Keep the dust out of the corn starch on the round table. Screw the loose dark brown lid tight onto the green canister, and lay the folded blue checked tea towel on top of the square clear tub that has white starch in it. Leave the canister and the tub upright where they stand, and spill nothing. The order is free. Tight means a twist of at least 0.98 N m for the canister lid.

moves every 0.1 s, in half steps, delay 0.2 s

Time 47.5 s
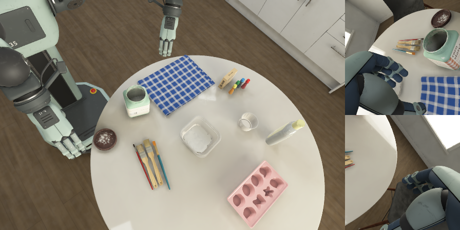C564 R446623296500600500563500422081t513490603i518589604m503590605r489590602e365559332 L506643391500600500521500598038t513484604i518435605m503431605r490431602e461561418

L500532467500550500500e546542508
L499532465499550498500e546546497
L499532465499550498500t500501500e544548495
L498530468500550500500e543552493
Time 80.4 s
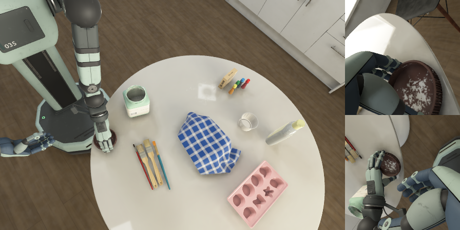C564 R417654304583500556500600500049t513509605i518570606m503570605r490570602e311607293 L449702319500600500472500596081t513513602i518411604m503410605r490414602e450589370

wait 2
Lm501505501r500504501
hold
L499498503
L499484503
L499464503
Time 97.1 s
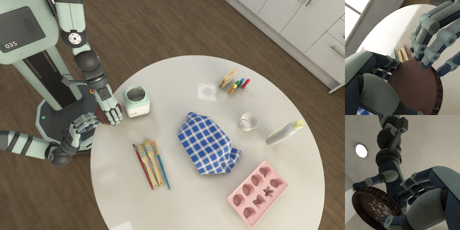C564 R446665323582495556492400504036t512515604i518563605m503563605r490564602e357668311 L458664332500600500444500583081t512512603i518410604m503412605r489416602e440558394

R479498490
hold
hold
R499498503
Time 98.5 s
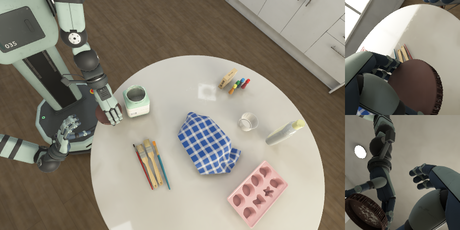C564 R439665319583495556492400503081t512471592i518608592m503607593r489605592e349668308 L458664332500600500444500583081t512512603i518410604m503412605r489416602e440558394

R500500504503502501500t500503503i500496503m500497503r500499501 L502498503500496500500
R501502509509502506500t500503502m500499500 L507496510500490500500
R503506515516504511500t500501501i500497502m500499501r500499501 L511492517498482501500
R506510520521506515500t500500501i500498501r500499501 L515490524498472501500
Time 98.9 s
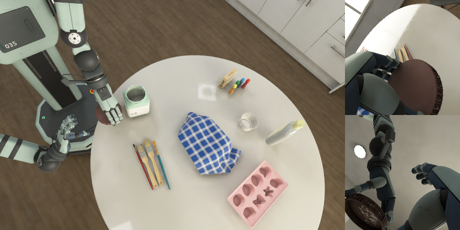C564 R440665319583494555492400502081t513470591i518608592m503609593r489609590e348668308 L459664332500600500442500582081t512512603i518410604m503412605r489416602e439558394

R507514526526506519500t500503502i500496502m500498501 L520488527500466500500
R507514526530506521500t499500500i500500499m500499501 L522488531502464499500
R507516526530508521500t500501500i500501500 L522490531500462500500
R507516526530508521500t500503502i500499501m500499501 L524492530500462500500
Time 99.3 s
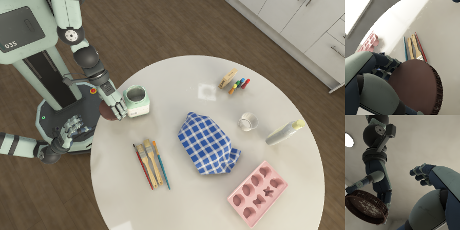C564 R441667323585495552502401487081t513472592i518605594m503608593r490608591e345668307 L462662336500600500429500570081t512512603i518410604m503412605r489416602e437557395

R508514528530508521500t500500501i500501500 L524494530500462500500
R508514528530508521500t500499500 L524498530499462498500
R507514526530508521500 L522500531499464498500
R509514525530508521500 L522502531499464498500
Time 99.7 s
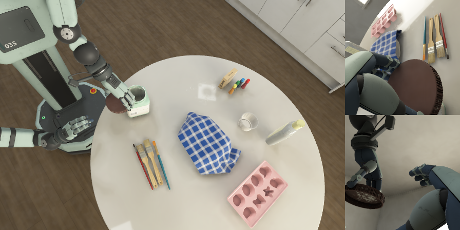C564 R443671329589498545518410460081t513474594i518605594m503607594r490607591e341670308 L468660343499600499410500543081t512512603i518410604m503412605r489416602e433556394

R510516527530506521500 L522504531497462499500
R508514528530506521500e493518519 L522506531497462499500
R507514526530508521500 L522506531499464498500
R509514525530508521500 L522506531499464498500
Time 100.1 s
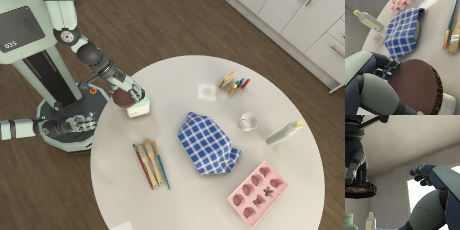C564 R446675334591502541528425440081t513472593i518606593m503607594r490607591e339673311 L473661349500600498401501516081t512512603i518410604m503412605r489416602e432557392

R510514527530508521500 L521506529499464498500
R510514527530508521500 L520506527499466498500
R509514525530508521500 L518504524499470498500
R507514526530508521500 L512502518499478498500
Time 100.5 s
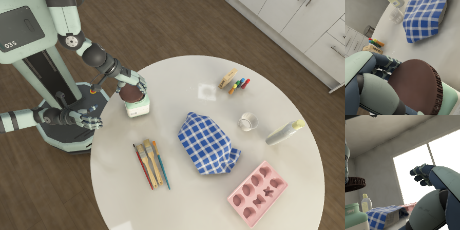C564 R448678339593507537534444424081t513472593i518606593m503607594r490607591e339676314 L478663355502600497400502492081t512512603i518410604m503412605r489416602e433559390

R508512528530508521500 L507502510500488500500
R510512527530506521500
R511512524530506521500e512518526 L499498503
R512512523530508521500
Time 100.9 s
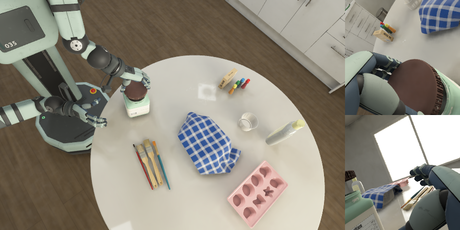C564 R450682344593513533536469412081t513472593i518606593m503607594r490607591e341679319 L481664359503600497403502475081t512512603i518410604m503412605r489416602e435560388

R524514525525508517500
R541516531518504512500
R547516529510502508500
R545512521
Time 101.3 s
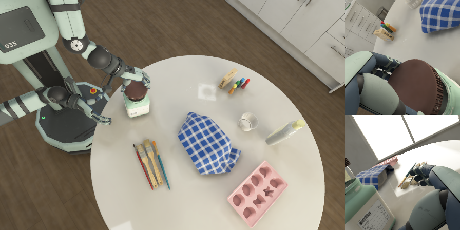C564 R455686350593520532534496406081t513472593i518606593m503607594r490607591e348683327 L481663359503600498403502475081t512512603i518410604m503412605r489416602e435560389

R530506514
R512500507
hold
hold
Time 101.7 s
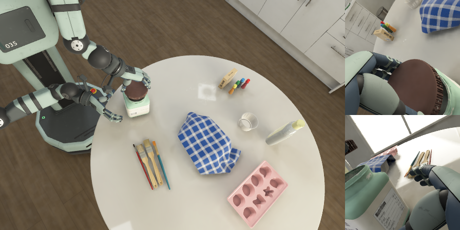C564 R463688354592521532533500406081t513472593i518606593m503607594r490607591e354684330 L481664359503600498403502475081t512512603i518410604m503412605r489416602e435560389

hold
Li499509503m501506500r501507501
R501500502t500501500i500499500m500499501r500499501 L498502501
R512502507 L497512499
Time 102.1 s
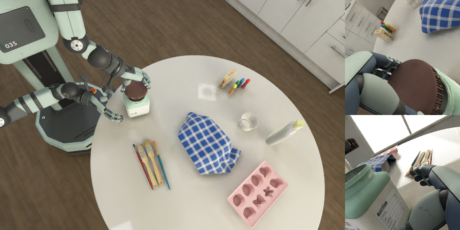C564 R463688354592521532533500406081t513472593i518606593m503607594r490607591e355684331 L481664359503600498403502475081t512512603i518410604m503412605r489416602e435560389

R525504513 L499522498
R533506514e525500524 L500526500
R537506517501500497500 L498524501
R534506516 L498512501
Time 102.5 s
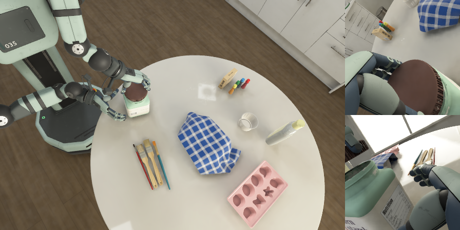C564 R468689356592521532533500406081t513473593i518605593m503606595r490606592e359683334 L481668358503600498403502475081t512512603i518410604m503412605r489416602e436563386

R528504513500500500500
R514500507
hold
hold
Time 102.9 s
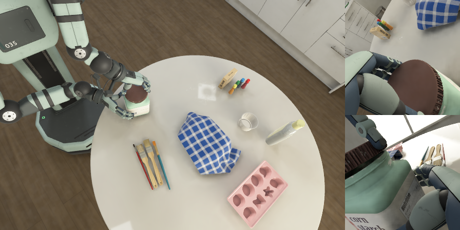C564 R474691358592520532533500406081t513473593i518605593m503606595r490606592e363683337 L481670358503600498403502475081t512512603i518410604m503412605r489416602e437564384

hold
hold
hold
L497498499
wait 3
L497500502502500499500
L497504502t499480504i498510503
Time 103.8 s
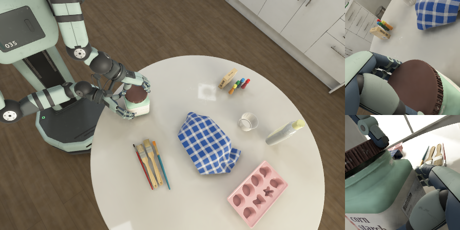C564 R474691358592521532533500406081t513473593i518605593m503606595r490606592e364683337 L481669358503600498403502475081t512512603i518410604m503412605r489416602e437564384

L498506501
L499508503
L499508503
L498508501
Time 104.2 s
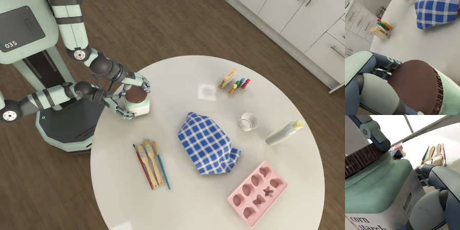C564 R474691358592521532533500406081t513473593i518605593m503606595r490606592e364683337 L481671358503600498403502475081t512512602i518410604m503413605r489416602e437565383

L497508499
L497508499
L498506501
L498508501
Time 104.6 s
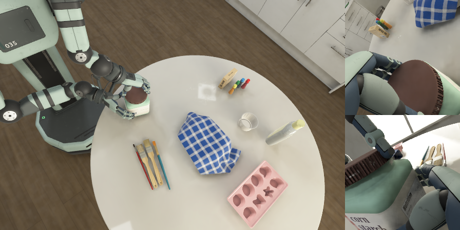C564 R474691358592521532533500406081t513473593i518605593m503606595r490606592e364683337 L481673358503600498403502475081t512513602i518410604m503413605r489416602e437566382

L498510501
L498498501
hold
hold
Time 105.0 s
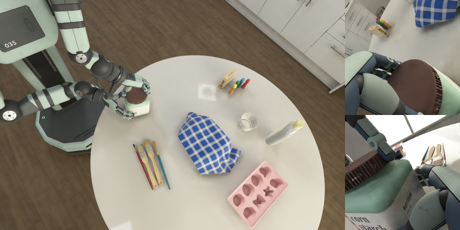C564 R474690358592521532533500406081t513473593i518605593m503606595r490606592e364683338 L481673358503600498403503475081t512513602i518410604m503413605r489416602e437566382

Li499508502m500504500r501505501
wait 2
Rt500501501i500499501m500497502r500496502 Lt500475504i499511503m501506500
Rt500503503i500497503m500495504r500494504 L496502500503500501500t500469504i499514503m501508500r501506501
Ri500496503m500495504 Lt500468504
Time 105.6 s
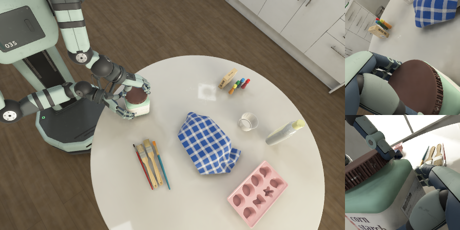C564 R474691358592521532533500406081t513474593i518605594m503605595r490605593e364683337 L481673358503600498403503475081t512513602i518410604m503413605r489416603e437566382

Rt500503502i500495503m500495503r500496503 Li498515503
Rt500502502i500495504m500494504r500495503
Rt500502502m500495503r500495503
Rt500503502m500495503r500495503 L498504501
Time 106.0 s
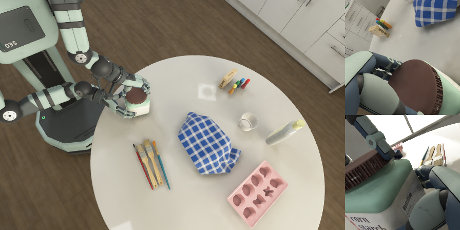C564 R474691358592521532533500406081t513477596i518600598m503598600r490599597e364683337 L481673358503600499403503475081t512512603i518410604m503413605r489416603e437566382

Rt500504502i500500499m500495503r500496503
Rt500505502m500495503r500496503
Rt500504502m500500499r500500499
Rt500503502r500500499
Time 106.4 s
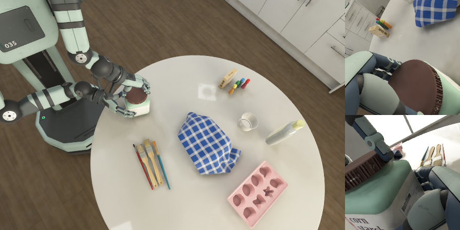C564 R474690358592521532533500406081t513481599i518599598m503595603r490595600e363683337 L481673358503600499403503475081t512512602i518410604m503413605r489416603e437566382

Rt500503502i500501500
Rt500503502
Rt500506502m501500500r500501500
Rt500507502r500501500
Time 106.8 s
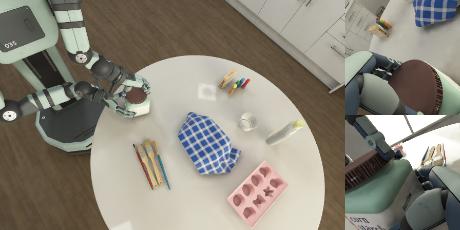C564 R474691358592521532533500406081t513485602i518601598m503596602r490595599e364683337 L481673358503600499403503475081t512512602i518410604m503413605r489416603e437566382

Rt500506502r500499500
Rt500502501r500499500
Rt500499500
R499498498t500497499i500498501
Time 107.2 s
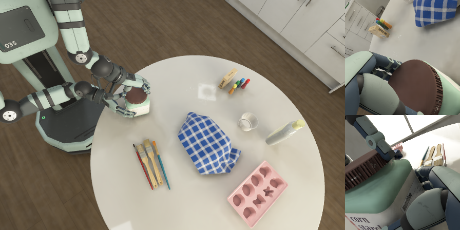C564 R474690358592521532533500406081t513492604i518601598m504596602r490596599e364683337 L481673358503600499403503475081t512512602i518410604m503413605r489416603e437566382

R501498497t500510502i500492503m500496501r500499501
R501498497t500523503i500486505m500492502r500497501
R501500497t501530502i499484505m500491502r500496501
Rm500490501r500495502
R501500497r500497501
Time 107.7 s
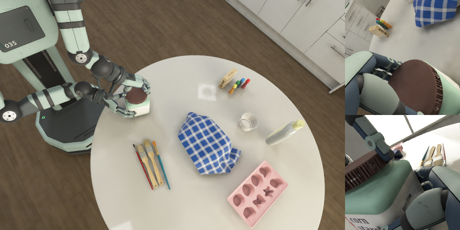C564 R474690358592520532533500406081t513496604i518594600m504594603r490594599e364683337 L481673358503600499403503475081t512512602i518410604m503413605r489416603e437567382

Ri500488504r500497501 L497504502500500500500
R501500497r500496501
Rr500497501
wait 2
L496504500501516502500
L496504500501536502500
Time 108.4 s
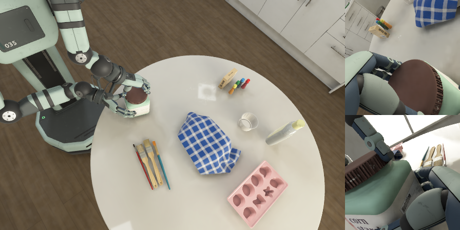C564 R474690358592520532533500406081t513496604i518594600m504593602r490593600e363683337 L481673358503600499403503475081t512512603i518410604m503413605r489416603e437567382

L496504500500558500500
L496504500500572500500
L494506502501580502500
L494506502501582502500
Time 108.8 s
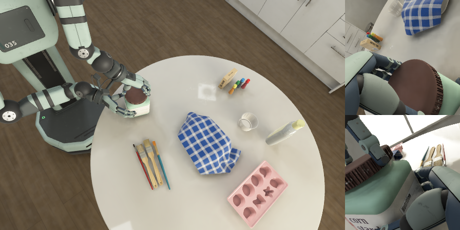C564 R474690358592520532533500406081t513496604i518594600m504593602r490594600e364683337 L481673358503600498400503506081t513512603i518410604m503413605r489416603e440563387

L494506502501580502500
L492506503501578502500t498469504r502507501
L492508503501578502500
L492508503501580502500
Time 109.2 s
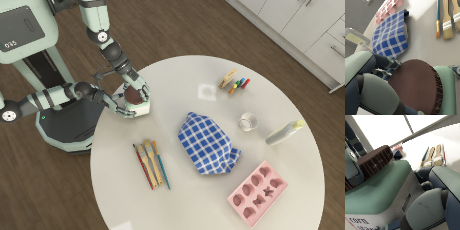C564 R474690358592520532533500406081t513496604i518594600m504593602r490594600e363683337 L481673358501600497417503555081t513512603i517410604m503413605r489416603e452561399

Rt500526502i500489504m500491502 L493508504501582502500
L493508504501582502500
L493508504501582502500
L493508504501582502500
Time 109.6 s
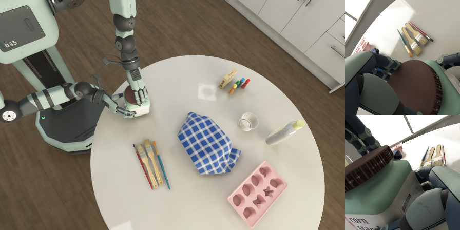C564 R474690358592521532533500406081t513496604i518594600m504593602r490594600e363683337 L480673358500600497461503592081t511512602i517410604m503413605r489416603e468566421

L493506504501580502500
L493506504501580502500
L495506503501582502500
L495506503501580502500
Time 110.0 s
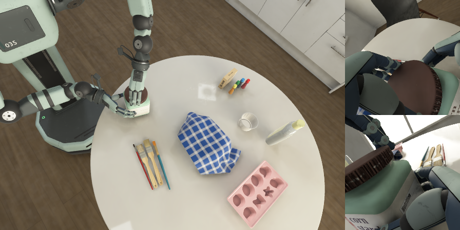C564 R474690358592520532533500406081t513496605i518595600m504593603r490594600e363683337 L480673359498600497527503596081t510513602i517411604m503413605r489416603e474573425

L495506503501562502500t502468504i499513503r502506501
L495506503502540499500
Ri500490503r500496501 L495506503502520499500
hold
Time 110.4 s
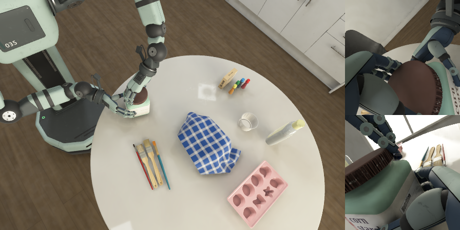C564 R474690357592520532533500406081t513495605i518594600m504593603r490594600e363683337 L480673359497600499567503574081t510513602i517411604m503413605r489417603e476576419

hold
L498498501500500500500
Lt502468504m500508501
L497500499
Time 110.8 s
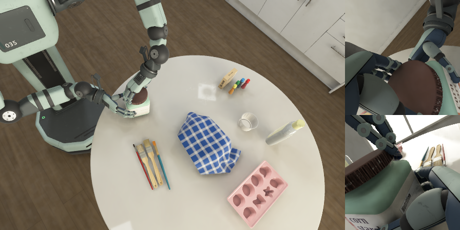C564 R474690358592520532533500406081t513496605i518594600m504593603r490594600e363683337 L480673359497600499573503568081t511513602i517411604m503413605r489416603e476576417

hold
L497498499
hold
hold
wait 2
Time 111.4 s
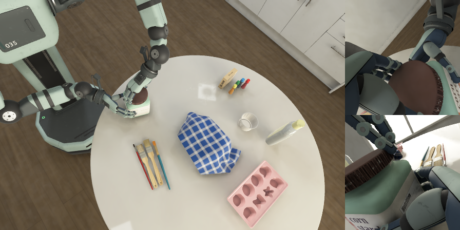C564 R475690357592521532533500406081t513496605i518594600m504593603r490594600e363683337 L480673359497600499573503568081t512513602i518411604m502414605r489417603e476576417

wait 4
L496500500t501481504i499507502m501505500r501503501
L494504502500502500500t500497501i500501500m500501500r500501500
L492506503t500501500i500499500m500499500r500499500
L493506504
Li500498499m500498500r501498500
Lt501498501i500498499
Lt502501500i500494497m500496499r500496499
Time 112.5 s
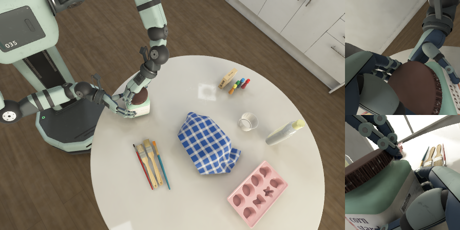C564 R475690357592520532533500406081t513496605i518594600m504593603r490594600e363683337 L480674359497600499574503567081t511517601i517410604m502413605r489415603e476576417

Lt502503498i501490494m501493497r500491497
Rt499525501i499491503r500495502 Lt502507496i501486491m501490495r500488495
Lt503508494i500487491m501490494r500487493
Lt500504497i500493494m501492495r500491494
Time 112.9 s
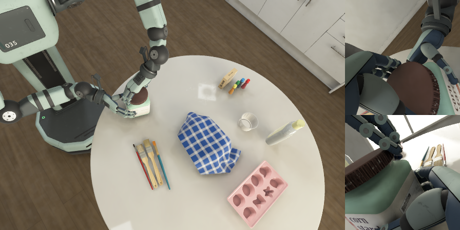C564 R475690357592521532533500406081t513496605i518594600m504593603r490594600e363683337 L480674360497600499574503567081t512520599i518405602m502407603r489408601e476577417

Rm500490501r500494502 Lt500501499
Lt499499500i500501499
Lt500499500
hold
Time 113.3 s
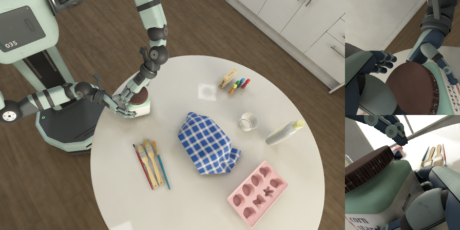C564 R475690357592521532533500406081t513496605i518595600m504594603r490594600e364683337 L480674360497600499574503567081t513525596i518397596m504397598r489398595e476577417

hold
L497498499
hold
L497496499
hold
L498498501500494500500
L497498499502476499500
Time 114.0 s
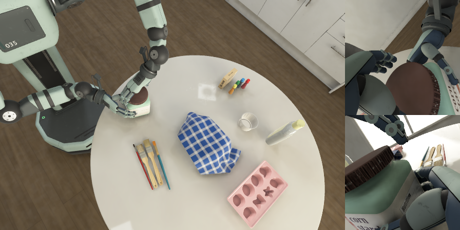C564 R475690357592521532533500406081t513496605i518595600m504594603r490594600e364683337 L480674359497600499574503567081t513524596i518398596m504397598r489397594e476576417

L497498499502456499500
L497498499500434500500
L496498498499418498500
L498498497499414498500
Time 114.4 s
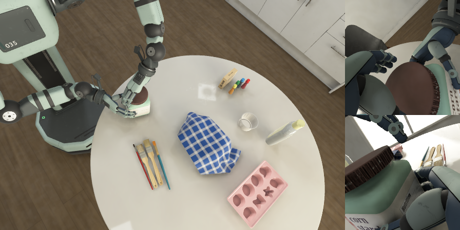C564 R475690357592521532533500406081t513496605i518595600m504593603r490594600e364683337 L480674359497600499549502587081t513524596i517398596m504397598r489397594e475574422

L498498497499414498500
L501500497502414499500
L501498497502412499500
L501498497499412498500
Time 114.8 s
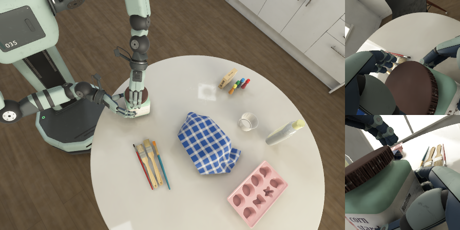C564 R475690357592521532533500406081t513496605i518595600m504594603r490594600e363683337 L480674359498600498485502599081t513524596i517398596m504397598r489397594e471569424

Ri500491503r500493502 L501498497499416498500e462480430
L501498497499420498500e460488423
L503496498499422498500
L502496499499418498500
